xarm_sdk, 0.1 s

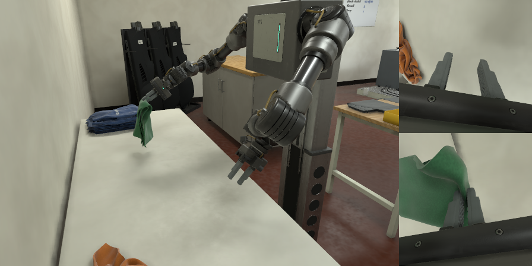R 573 -387 1095, 85 -2 -53, 53 -5 85, 8. L 347 188 911, 65 0 -76, -76 0 -65, 40. Base. Camera 757 998 1446, -30 -88 -36, -94 33 -2
right.set_servo_cartesian([573.3, -387.1, 1094.6, 122.1, -1.8, 87.8])
right.set_gripper_position(61)
left.set_servo_cartesian([347.4, 188.1, 910.7, -139.7, 0.0, -90.1])
left.set_gripper_position(311)
base.move(0.0, 0.0, 0.0)

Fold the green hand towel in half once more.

right.set_servo_cartesian([579.4, -424.3, 1096.2, 120.7, -0.4, 89.3])
right.set_gripper_position(35)
left.set_servo_cartesian([347.6, 188.2, 910.6, -139.7, 0.0, -90.1])
base.move(-0.1, 0.0, 0.0)
